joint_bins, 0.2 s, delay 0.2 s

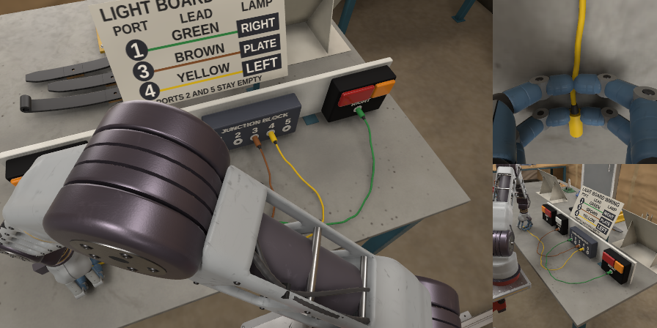R joints -57 43 98 1 38 -135, 598 497 -3, 0 2 -100, -98 -20 0, 0, tips 18 -8 130, 18 6 130, -18 12 129, -18 -12 129. Torso joints 405. Base. Camera 332 238 739, 48 -19 -86, -33 -94 2

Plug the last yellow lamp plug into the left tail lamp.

129 126 127 128 131 134 0 128 128 128 128 128 128 128 128 128 128 128 128 128 128 128 128
